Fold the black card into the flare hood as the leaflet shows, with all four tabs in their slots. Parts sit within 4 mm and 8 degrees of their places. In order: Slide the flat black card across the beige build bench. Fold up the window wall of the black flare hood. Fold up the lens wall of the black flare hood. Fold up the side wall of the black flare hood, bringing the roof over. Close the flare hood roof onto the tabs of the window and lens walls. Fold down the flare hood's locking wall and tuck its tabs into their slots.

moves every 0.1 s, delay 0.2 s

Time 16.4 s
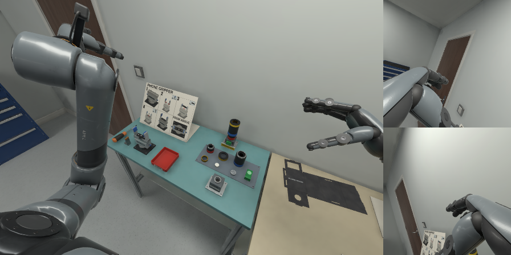C542 R570557320415534539523457587096t517487622i529606623m506607625r482607621e620551191 L435525369529539587584534457096t517513622i529394623m506393625r482393621e423602303

B503499483
R498499498 L498499497
R496499501 L495500499
L496501501
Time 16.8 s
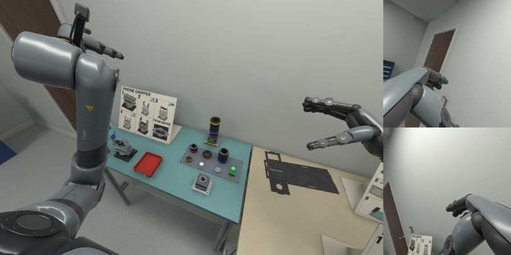C542 R570557321415534539523457587096t517487622i529606623m506607625r482607621e619551194 L435525369529539587584534457096t517513622i529394623m506393625r482393621e421602301

hold
L502500500
hold
hold
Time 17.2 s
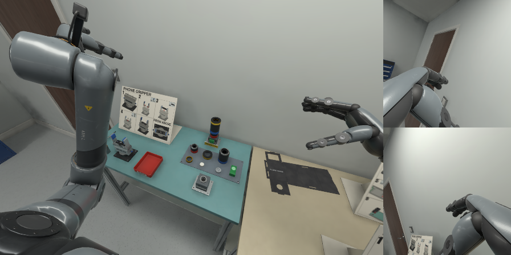C542 R570557321415534539523457587096t517487622i529606623m506607625r482607621e620551193 L435525368529539587584534457096t517513622i529394623m506393625r482393621e422602301

hold
hold
B500500500
Lt507496501i500497499m500499500
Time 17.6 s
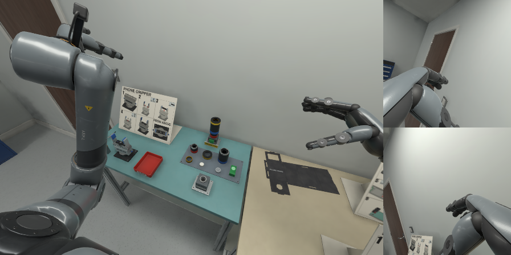C542 R570557321415534539523457587096t517487622i529606623m506607625r482607621e620551194 L435525368529539587584534457096t517513622i529394623m506393625r482393621e422602301

Lt537474501i501488494m500491498r500496499
Lt558443488i503473483m500475493r499487495
Lt553418468i504468476m500466487r497472485
Lt514410453i503475480m500469484r497469480
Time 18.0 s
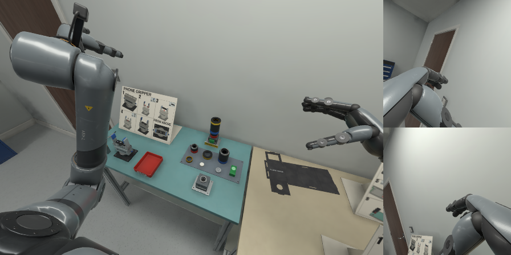C542 R570557321415534539523457587096t517487622i529606623m506607625r482607621e620551194 L435525368529539587584534457096t538501624i530389621m506388624r482391621e421602301

Lt485432461m500478484
Lt481466480m500491492r499492493
Lt490491496m500499499
Lt496505508i500504503m500525516r501514511
